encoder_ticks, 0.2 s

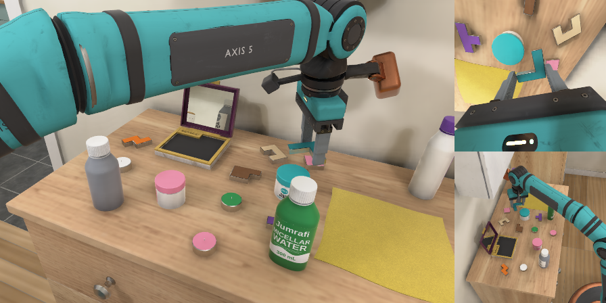R joints 40 14 75 1 84 28, 647 -490 86, 10 -7 -99, 93 37 6, 59. Camera 92 -449 404, 82 18 -54, 25 -97 5
2504,2206,2902,2054,3004,2370,59

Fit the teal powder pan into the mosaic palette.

2482,2174,2939,2090,3008,2069,53
